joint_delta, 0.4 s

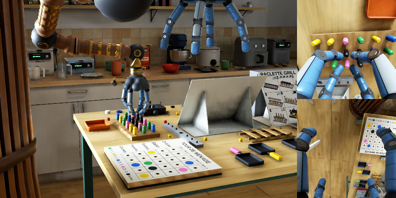R joints 11 68 -68 104 72 -115 -6, 581 92 477, 0 0 -100, 0 100 0, 195, tips 0 -110 179, 109 0 179, 0 109 179, -109 0 179. L joints -35 -53 68 106 48 -83 -36, 160 695 103, -1 0 -100, -99 12 0, 34, tips 0 28 179, 26 0 178, 0 -26 178, -26 0 178. Torso joints 650. Camera 748 -871 551, -31 92 -23, 95 32 0

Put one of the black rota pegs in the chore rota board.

L501506494490493509499502t500499500i503500501m500497501r497500501
